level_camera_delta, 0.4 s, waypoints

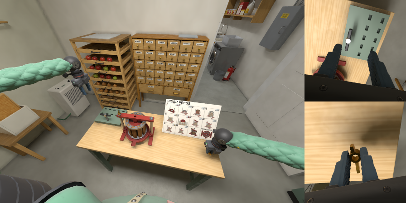R 398 734 292, 0 100 0, 100 0 -4, 18. L -490 452 618, 0 100 0, 18 0 98, 45. Camera 804, 0 67 74, 100 0 0

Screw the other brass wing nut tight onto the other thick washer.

R375427549500477500483 L500501501
